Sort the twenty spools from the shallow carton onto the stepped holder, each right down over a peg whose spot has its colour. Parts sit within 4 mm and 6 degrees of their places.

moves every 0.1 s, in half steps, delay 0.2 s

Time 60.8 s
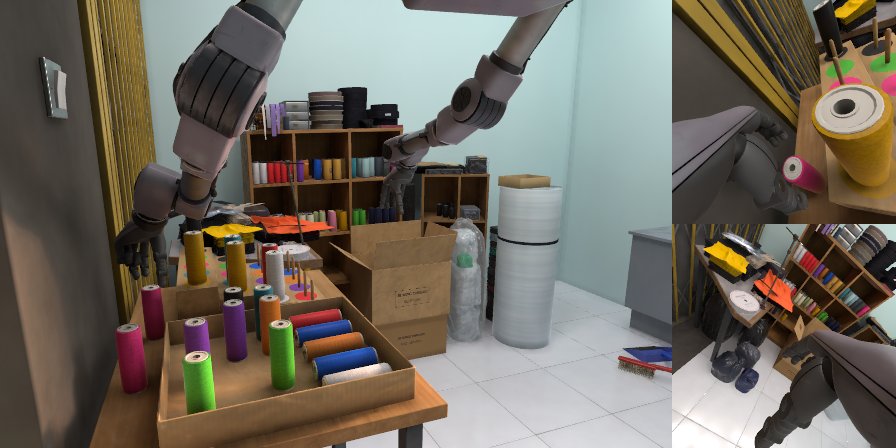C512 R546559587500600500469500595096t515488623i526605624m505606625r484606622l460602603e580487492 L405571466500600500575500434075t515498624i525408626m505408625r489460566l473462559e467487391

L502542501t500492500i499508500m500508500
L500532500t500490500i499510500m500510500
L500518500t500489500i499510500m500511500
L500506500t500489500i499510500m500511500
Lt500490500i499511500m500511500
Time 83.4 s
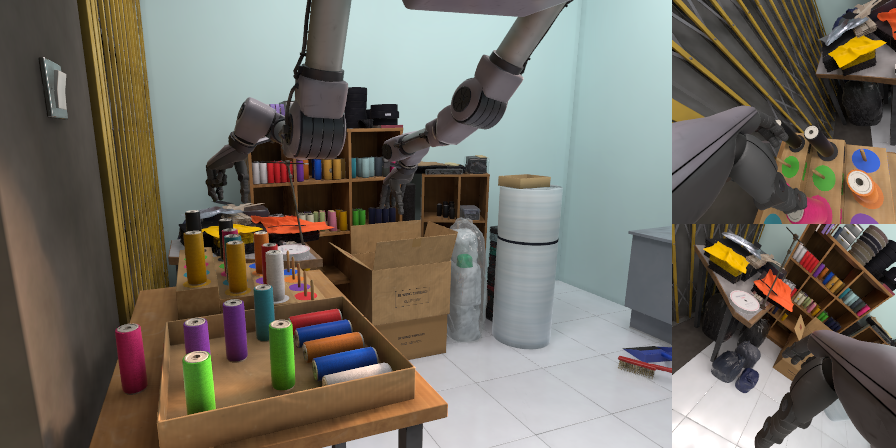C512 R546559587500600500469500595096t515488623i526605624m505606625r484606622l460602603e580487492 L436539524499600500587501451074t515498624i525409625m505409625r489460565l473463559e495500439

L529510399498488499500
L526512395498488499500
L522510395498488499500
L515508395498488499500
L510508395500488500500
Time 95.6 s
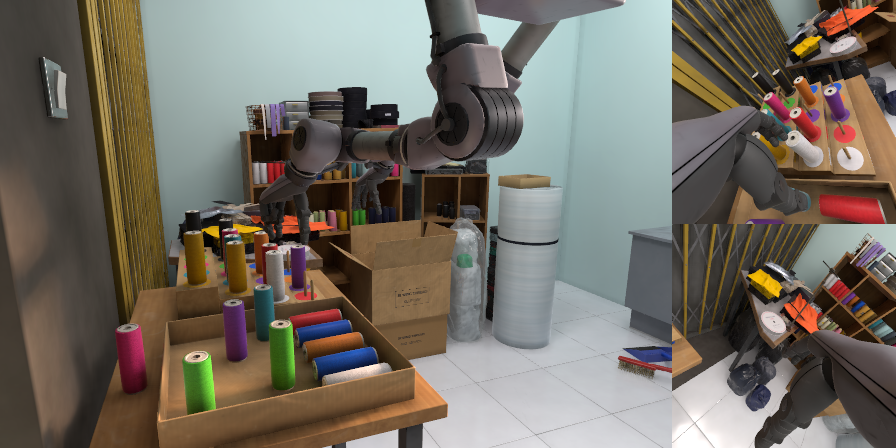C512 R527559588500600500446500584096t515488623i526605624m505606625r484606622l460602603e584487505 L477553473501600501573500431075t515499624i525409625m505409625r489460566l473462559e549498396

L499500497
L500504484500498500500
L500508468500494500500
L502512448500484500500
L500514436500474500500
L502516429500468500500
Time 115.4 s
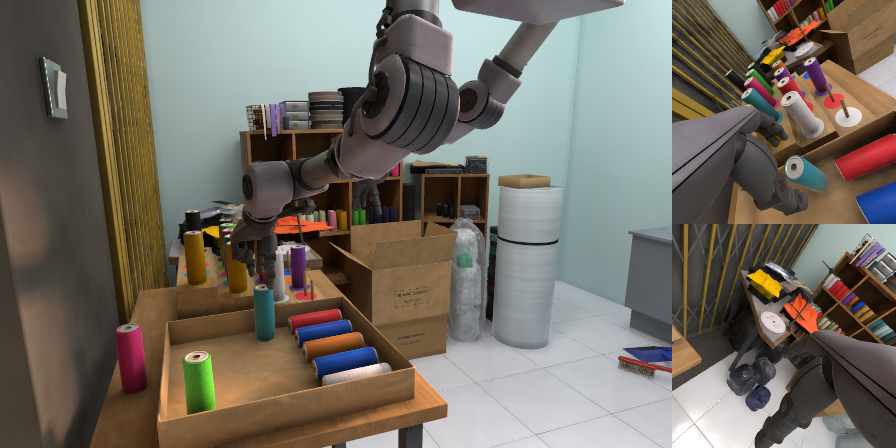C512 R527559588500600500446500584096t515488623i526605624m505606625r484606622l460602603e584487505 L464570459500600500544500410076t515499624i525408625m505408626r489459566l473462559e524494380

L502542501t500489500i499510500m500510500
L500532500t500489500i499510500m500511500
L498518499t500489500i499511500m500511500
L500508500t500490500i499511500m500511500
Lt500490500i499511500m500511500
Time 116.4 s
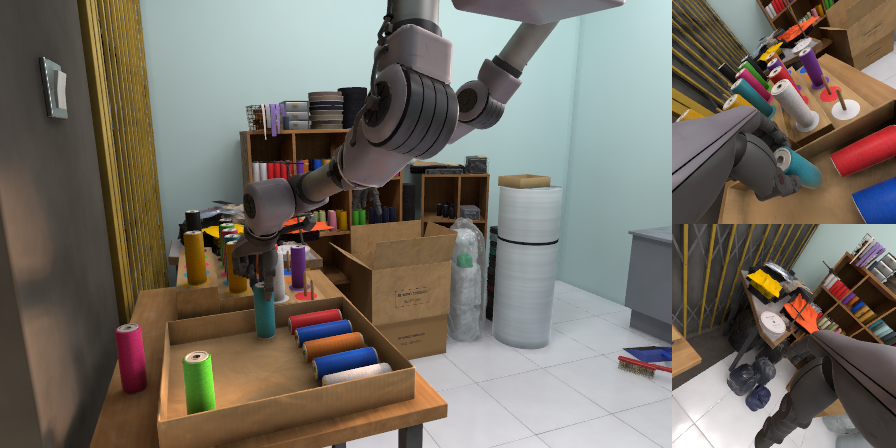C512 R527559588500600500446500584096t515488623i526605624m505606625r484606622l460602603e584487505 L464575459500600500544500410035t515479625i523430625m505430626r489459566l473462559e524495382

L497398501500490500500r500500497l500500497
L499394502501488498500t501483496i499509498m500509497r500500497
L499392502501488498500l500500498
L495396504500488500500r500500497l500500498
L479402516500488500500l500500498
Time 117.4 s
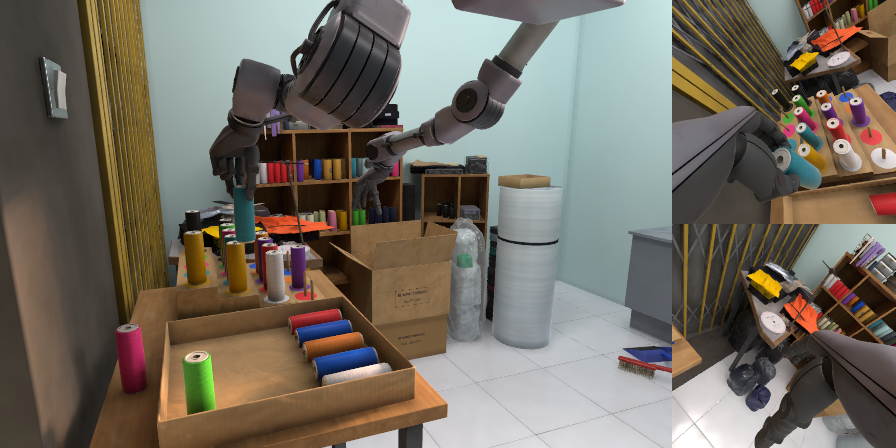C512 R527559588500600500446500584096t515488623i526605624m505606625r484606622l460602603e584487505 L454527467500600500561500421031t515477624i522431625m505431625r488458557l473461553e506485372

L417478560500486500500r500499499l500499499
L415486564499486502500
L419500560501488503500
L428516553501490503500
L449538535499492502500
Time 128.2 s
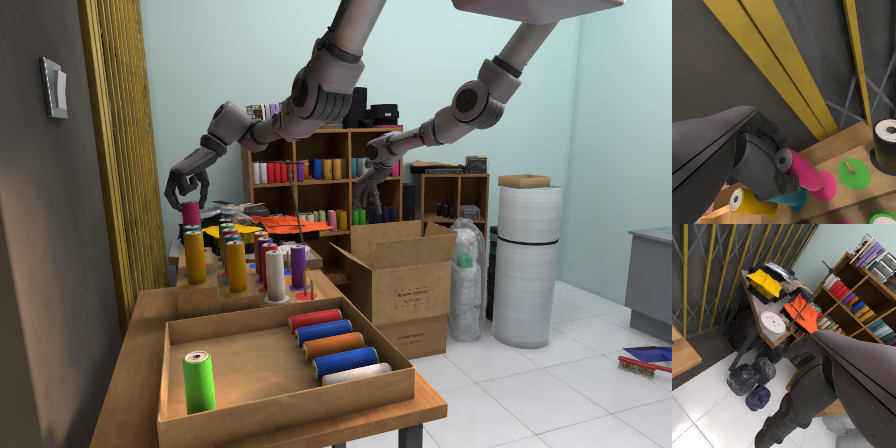C512 R527559588500600500446500584096t515488623i526605624m505606625r484606622l460602603e584487505 L415542506499600500590501544031t515477624i522431625m505431625r488457556l472460551e496483460

L500538500
L500524500
L500514500
hold
hold
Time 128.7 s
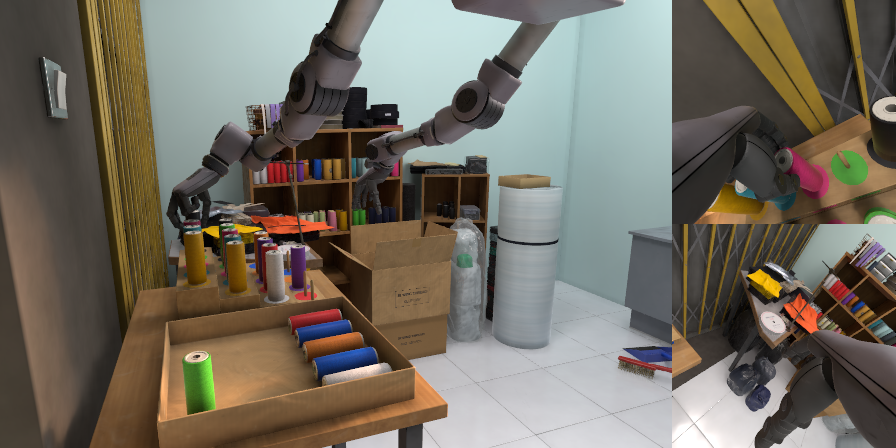C512 R527559588500600500446500584096t515488623i526605624m505606625r484606622l460602603e584487505 L415552506498600500590501544031t515478624i522431625m505432625r488457556l472460551e495481463

hold
Lt501491498i500504499m500503499
L502506497t501500500i500501500m500501500
Lt500501500i500499500m500499500
L501502498i500499500
L503488499t499500500i500499500m500499500
L501470498t500501500i500499500m500499500
L503452490t500504500i501495500m500494500
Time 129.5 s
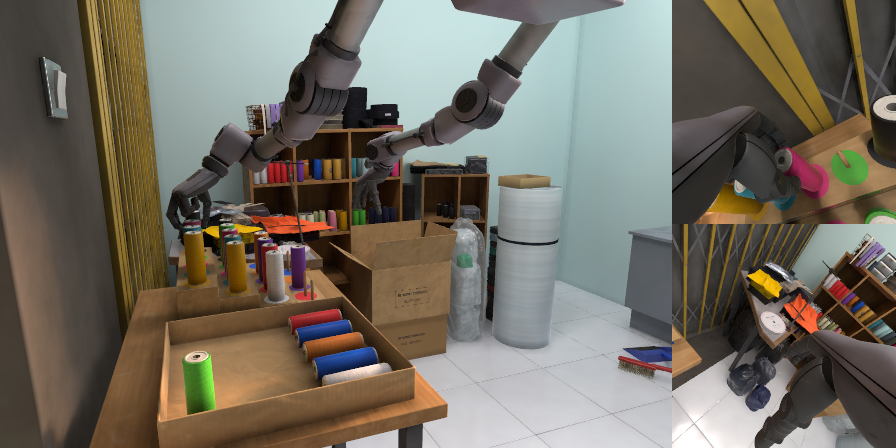C512 R527559588500600500446500584096t515488623i526605624m505606625r484606622l460602603e584487505 L415552506499600500590501544035t515480624i523430625m505430625r488457556l472460551e495481462

L507440476t500508500i501491500m500490500r500502505l500501504
L516450449498496499500t500510500i501489500m500488500r500501505l501503505
L521466424498492499500t500510500i501489500m500489500r500501505l501502506
L526486407500490500500t500510500i501489500m500489500r500501505l500501504
L529502401501488498500t500508500i501491500m500491500r500501505l500500503
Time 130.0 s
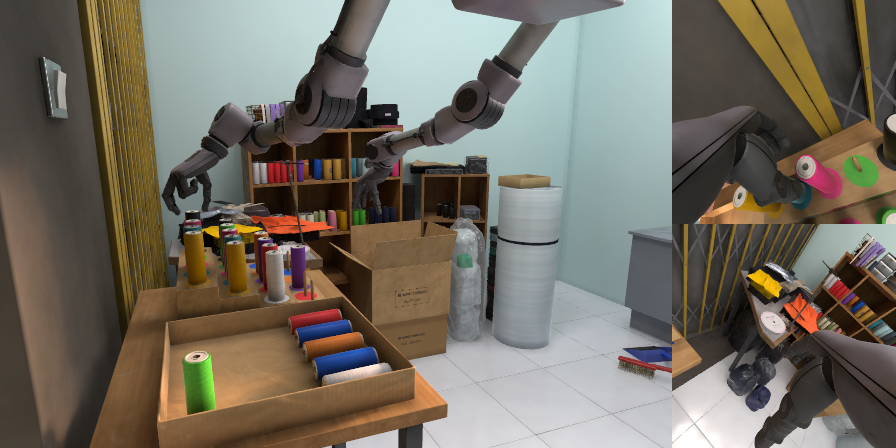C512 R527559588500600500446500584096t515488623i526605624m505606625r484606622l460602603e584487505 L417541501498600500589501545052t515487624i523421625m505421625r488459560l473461554e499488454

L531514398499486497500
L530518400498486499500
L530522400498486499500i500499500
L529522401498486499500
L528522403498486499500
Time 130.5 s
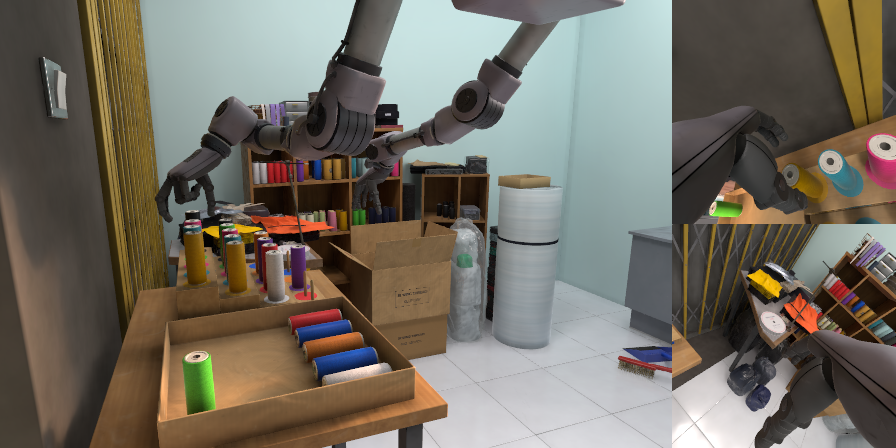C512 R527559588500600500446500584096t515488623i526605624m505606625r484606622l460602603e584487505 L425541474499600500584501555075t515498624i525409625m505408625r489460566l473462559e505498430

L528522403499486497500
L528522403501486498500
L528520403500486500500
L528520403498486499500
L529522401498486499500
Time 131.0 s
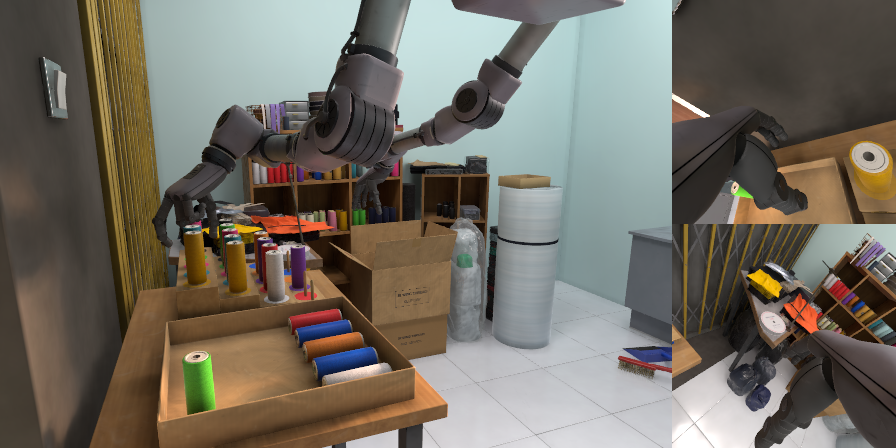C512 R527559588500600500446500584096t515488623i526605624m505606625r484606622l460602603e584487505 L434547447499600500575500566075t515498624i525409625m505408625r489460566l473462559e509499403

L529522399500486500500
L528522403501488498500
L527522405499488497500
L527522405498486499500
L529526406500486500500
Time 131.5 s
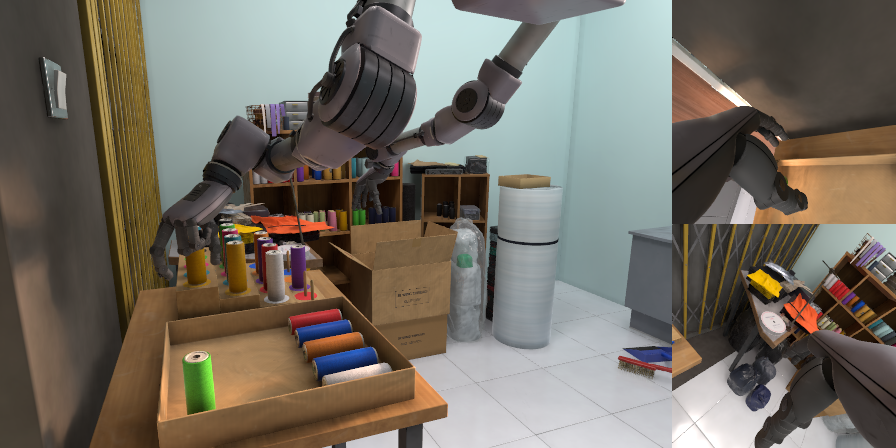C512 R527559588500600500446500584096t515488623i526605624m505606625r484606622l460602603e584487505 L442553420499600500566500575075t515498624i525409625m505408625r489460566l473462559e512490377

L527532409500488500500
L525546417500490500500
L520554433501494498500
L513550457
L506536482
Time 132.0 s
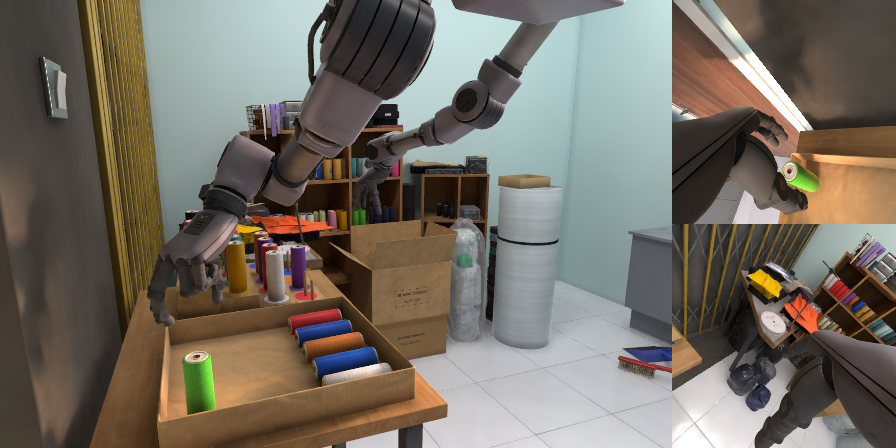C512 R527559588500600500446500584096t515488623i526605624m505606625r484606622l460602603e584487505 L450562395499600500557500582075t515498624i525409625m505408625r489460566l473462559e513478360

L502520497
hold
hold
hold
L499520502t500498500i500502500m500502500
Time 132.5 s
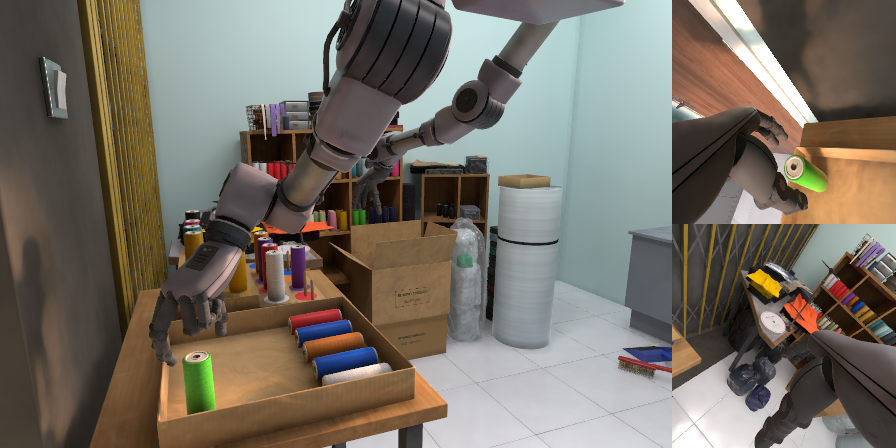C512 R527559588500600500446500584096t515488623i526605624m505606625r484606622l460602603e584487505 L452570390500600500556500583075t515498624i525409625m505408625r489460566l473462559e516480361

L500540500t500495500i500505500m500505500
L502542501t500492500i499508500m500509500
L500532500t500490500i499510500m500510500
L498518499t500489500i499510500m500511500
L500506500t500489500i499511500m500511500
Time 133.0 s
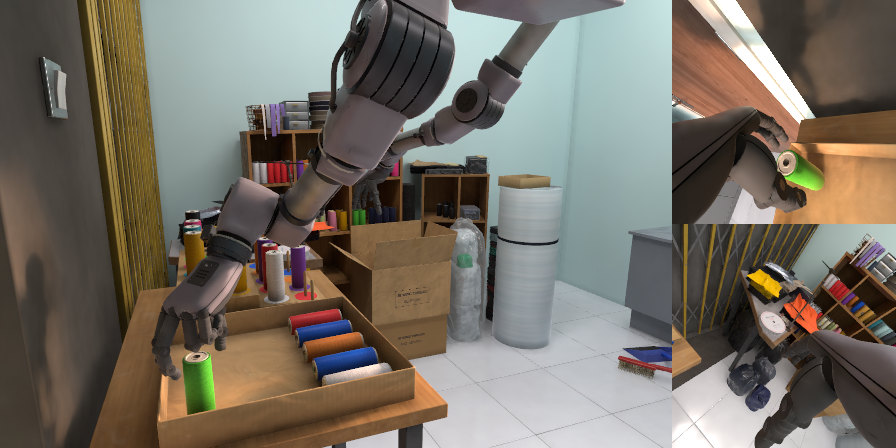C512 R527559588500600500446500584096t515488623i526605624m505606625r484606622l460602603e584487505 L452577390500600500556500583062t515492624i524415625m505415625r489460566l473462559e519485367

L500502500499498502500t500490500i499511500m500511500
L500498500t500490500m500507500
L500482500500500500500t500492500i500505500m500505500
L500462500t500499499i500502499m500501499
L501436503500504500500t501494498i500505499m500505498r500500498l500500499
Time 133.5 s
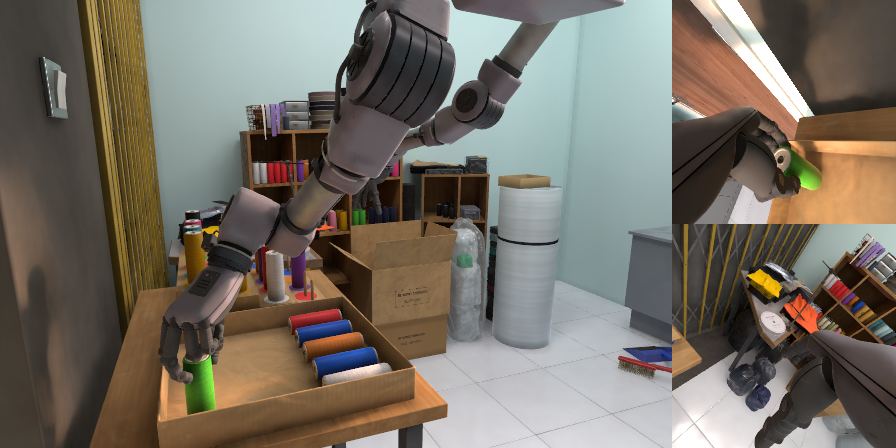C512 R527559588500600500446500584096t515488623i526605624m505606625r484606622l460602603e584487505 L452579390500600500556500583034t515479625i523429626m505429625r489460566l473462559e519486367

L503416511500506500500t502486496i499508498m500507497r500500497l500500497
L507412532500512500500t502484496m500507498
L515420557501518498500t501483496i499509498m500508498r500500497l500500498
L521432579499522497500r500500497l500500498
L521442588498524499500m500509498l500500498
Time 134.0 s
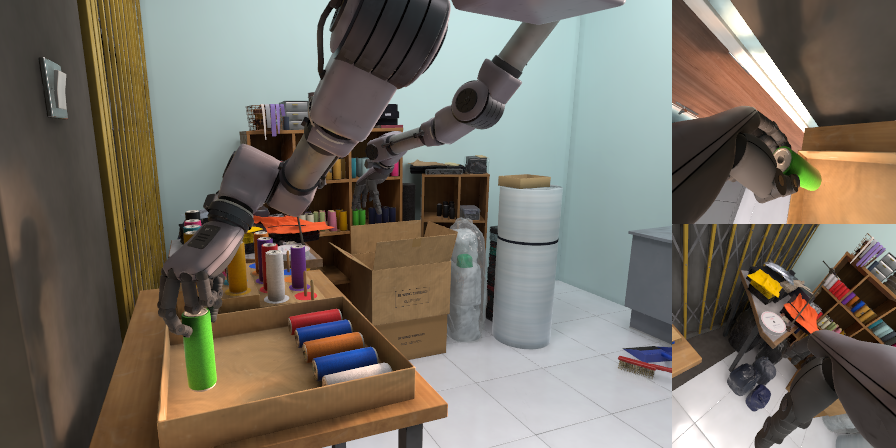C512 R527559588500600500446500584096t515488623i526605624m505606625r484606622l460602603e584487505 L453559395499600500562500579032t515477624i522431625m505431625r489460563l473462556e515474356

L522452598500528500500r500500497l500500498
L522460598500528500500
L520466602500528500500r500499497l500499498
L516468604500528500500
L511470604500528500500
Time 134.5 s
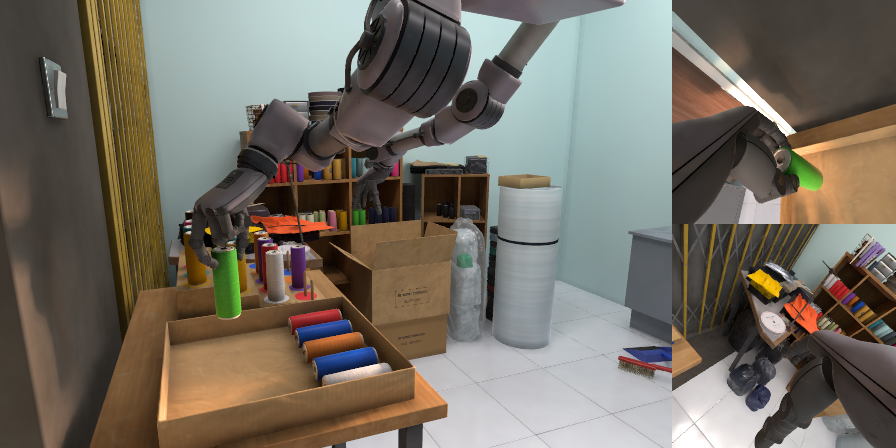C512 R527559588500600500446500584096t515488623i526605624m505606625r484606622l460602603e584487505 L458546417500600499577500564031t514477624i522431625m505431625r489460559l473462554e523485366

L508470606503528499500t502484497r500499499l500499499
L501472602503526499500
L494470605500528500500
L485468605500528500500
L479468604502528501500
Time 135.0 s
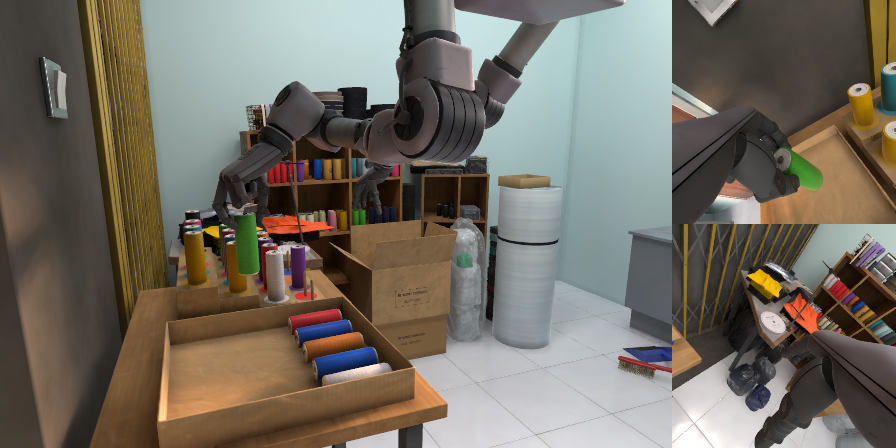C512 R527559588500600500446500584096t515488623i526605624m505606625r484606622l460602603e584487505 L460537445500600500591500541031t515478624i522431625m505431625r488458556l472461552e535499393

L471468599502528501500
L464468597500528500500
L457468593500528500500
L451468592502528501500
L444470588502528501500
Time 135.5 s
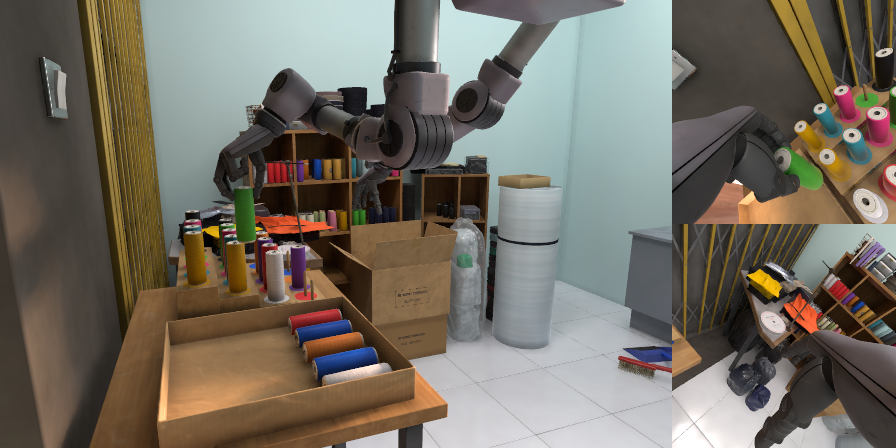C512 R527559588500600500446500584096t515488623i526605624m505606625r484606622l460602603e584487505 L452528476500600499599500513031t515478624i522431625m505431625r488458556l472461552e528503423

L438470582500526500500
L432468581500528500500
L431470580502528501500
L429474574502526501500
L426476572503528499500
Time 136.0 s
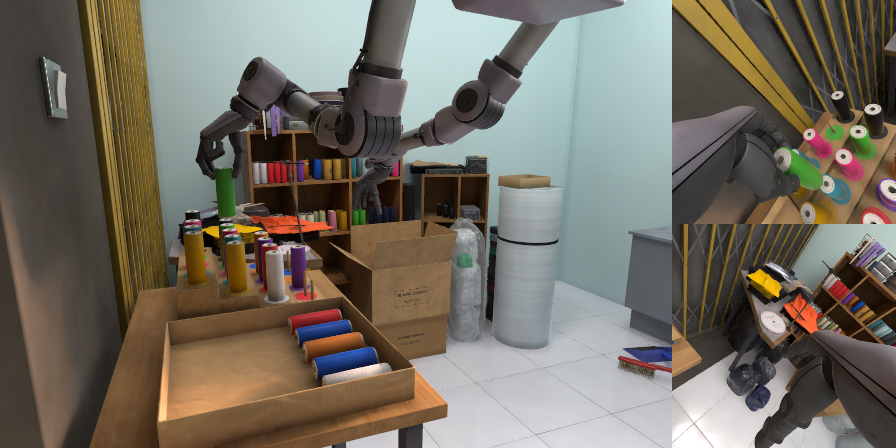C512 R527559588500600500446500584096t515488623i526605624m505606625r484606622l460602603e584487505 L436519499500600499599500486031t515478624i522431625m505431625r488458556l472461552e510497441

L422482570502528501500
L423494569502526501500
L436514558502520501500
L453536542502514501500
L475564520502508501500
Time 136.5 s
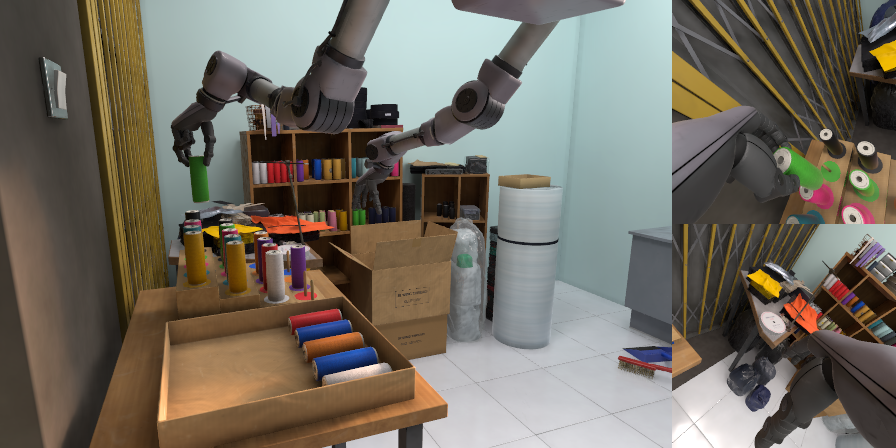C512 R527559588500600500446500584096t515488623i526605624m505606625r484606622l460602603e584487505 L415516519500600499592499462031t515478624i522431625m505431625r488458556l472461552e493484455

L492580507502506501500
L501572498502504501500
L502550497
L501528498
hold
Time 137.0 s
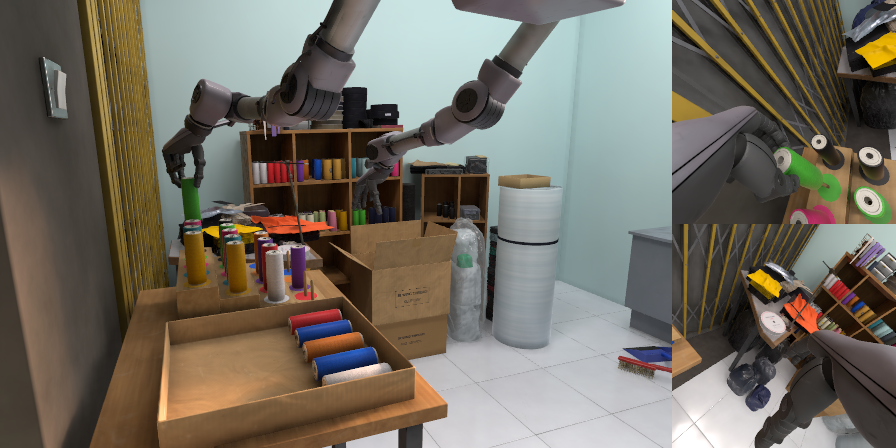C512 R527559588500600500446500584096t515488623i526605624m505606625r484606622l460602603e584487505 L410530523500600500590500455031t515478624i522431625m505431625r488458556l472461552e491482457

hold
hold
L500518500499500502500
L500536500
L500550500499500502500
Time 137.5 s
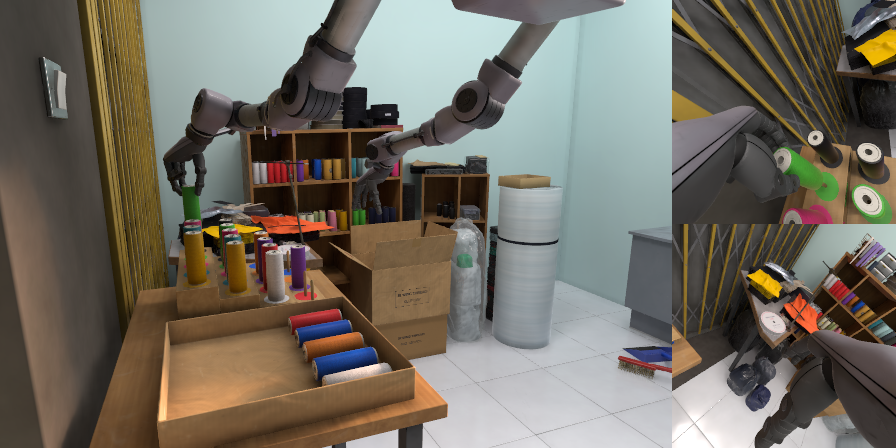C512 R527559588500600500446500584096t515488623i526605624m505606625r484606622l460602603e584487505 L410534523500600500590500456031t515478624i522431625m505431625r488458556l472461552e492483457

L498556499
L500558500
L502550501
L500538500
L500524500
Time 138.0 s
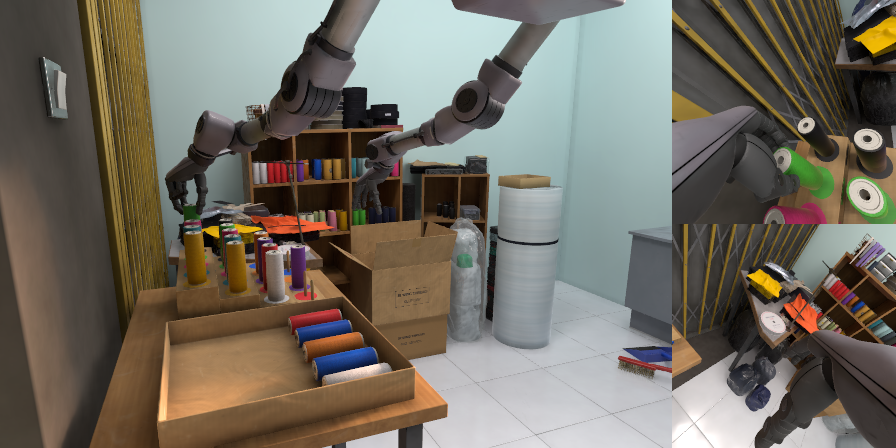C512 R527559588500600500446500584096t515488623i526605624m505606625r484606622l460602603e584487505 L410547523499600499590501455031t515478624i522431625m505431625r488458556l472461552e491481459

hold
L502504501
hold
hold
L501502498t502487498i500506499m500506498r500499500l500499499
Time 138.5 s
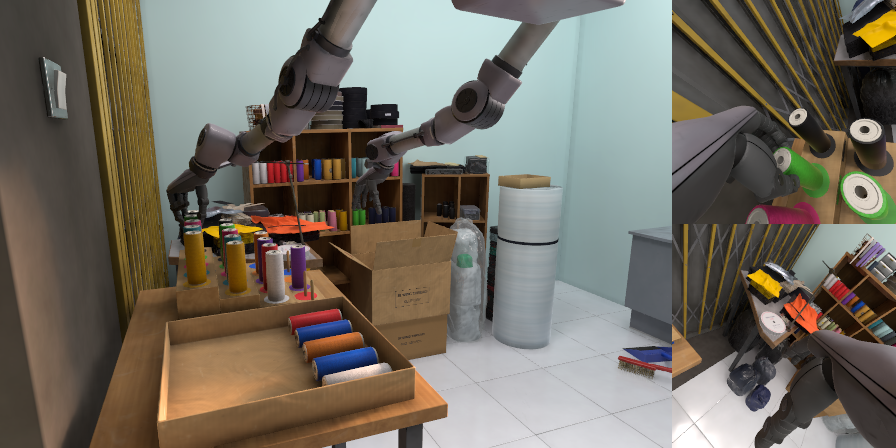C512 R527559588500600500446500584096t515488623i526605624m505606625r484606622l460602603e584487505 L410553523499600499590501455031t515478624i522431625m505431625r488458556l472461552e490478462

L501500498t501496499i500502499m500502499r500499500
Lt500501500i500499500m500499500r500501500l500501500
L500498500r500501500l500501501
L500486500i500499500m500499500
L500470500t500501500i500499500m500499500
L498448499501502498500t500503500i500497500m500497500
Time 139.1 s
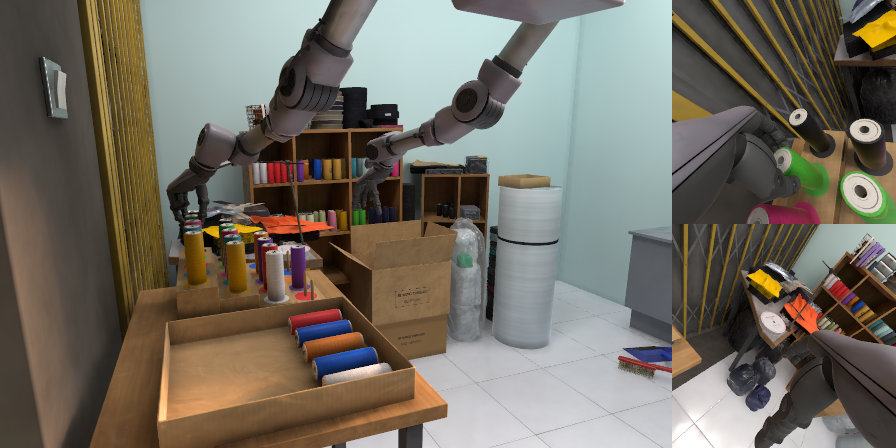C512 R527559588500600500446500584096t515488623i526605624m505606625r484606622l460602603e584487505 L410552523499600499590501456035t515480624i523430625m505430626r488458556l472461552e491479462

L501432498502504497500t500505500i501495500m500494500r500501503l500501502
L511440485505506496500t500503500r500501505l500501504
L523456469507510495500t500501500r500502506l500501505
L540482447509514492500t500499500i500499500r500501506l500501505
L555500433513518489500
